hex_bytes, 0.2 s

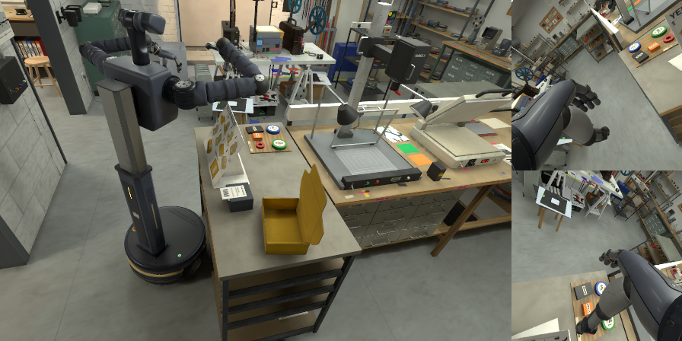R -98 616 1581, 0 100 0, 43 0 90, 96, tips 15 -20 119, 21 113 120, 4 115 121, -13 115 117, -28 112 96. L -450 660 1712, 16 99 6, -93 17 -32, 44, tips 15 -17 124, 21 -76 125, 4 -76 125, -13 -76 121, -28 -79 110. Base. Camera 1860, 5 63 77, 100 -8 0

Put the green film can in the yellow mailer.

71981D84F8017FE82A0008008008008008008008008008008008008008008008008008008008008008008CA800800800800800800800800800800800800800800800800800800
